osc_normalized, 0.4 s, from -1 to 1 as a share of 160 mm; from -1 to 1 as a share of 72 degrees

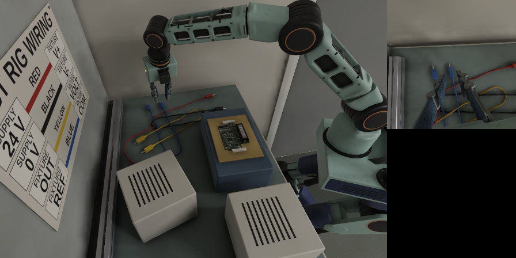R 689 34 915, 20 -23 -95, -76 -65 0, 30. Base. Camera 344 666 1447, 24 -66 -71, -95 -30 -4

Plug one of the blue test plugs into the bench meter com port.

[0.008, -0.010, -0.015, 0.000, -0.003, -0.003, 0.56, 0.000, 0.000, 0.000]
